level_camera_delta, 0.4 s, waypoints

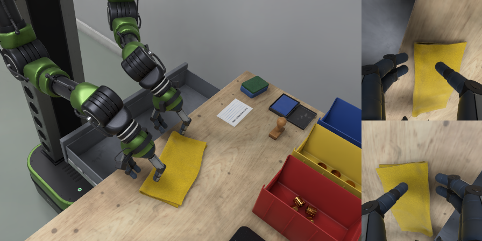R -25 750 512, 19 98 -8, -90 21 37, 45, tips 0 -32 145, 12 30 146, -12 30 146. L 45 750 686, 19 98 -8, 91 -21 -37, 44, tips 0 31 146, 12 -30 147, -12 -30 147. Camera 1706, 7 72 69, 100 -10 0

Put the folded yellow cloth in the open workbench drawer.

R508533496506501513495t500503501i500499501m500498501 L507532495504500513496t500498499i500501501m500501500
